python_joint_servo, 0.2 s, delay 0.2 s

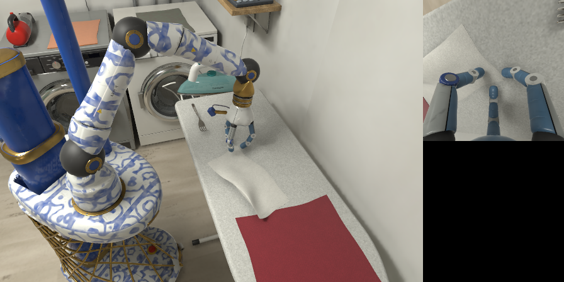R joints -78 34 -35 92 10 69 -48, 359 340 904, 1 -21 -98, 0 98 -21, 36, tips 0 -27 146, 22 12 146, -22 13 146. Torso joints 449. Camera 620 -313 1578, -34 64 -69, 88 48 0
arm.servo_j([-1.362, 0.587, -0.614, 1.599, 0.179, 1.204, -0.842])
arm.gripper.move(0.036)
arm.move_thumb(0.000, -0.027, 0.146)
arm.move_index(0.022, 0.012, 0.146)
arm.move_middle(-0.022, 0.013, 0.146)
torso.move(0.449)

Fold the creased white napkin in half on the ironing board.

arm.servo_j([-1.363, 0.569, -0.617, 1.581, 0.168, 1.236, -0.838])
arm.gripper.move(0.028)
arm.move_thumb(0.000, -0.021, 0.146)
arm.move_index(0.018, 0.010, 0.147)
arm.move_middle(-0.019, 0.011, 0.147)
